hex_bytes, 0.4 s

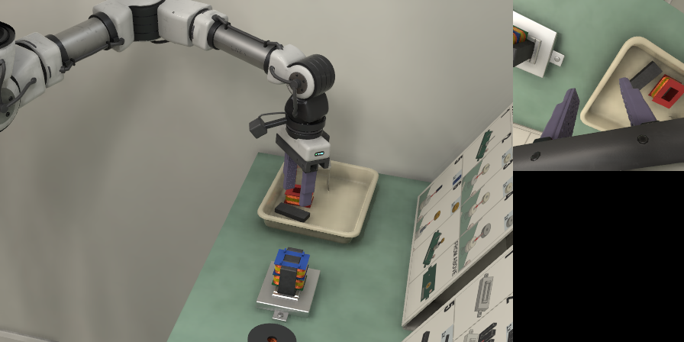R 131 807 1306, 0 100 0, -44 0 90, 50. Camera 921, 4 51 86, 100 -7 0

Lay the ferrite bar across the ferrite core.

7299A787880D807B9B9B1
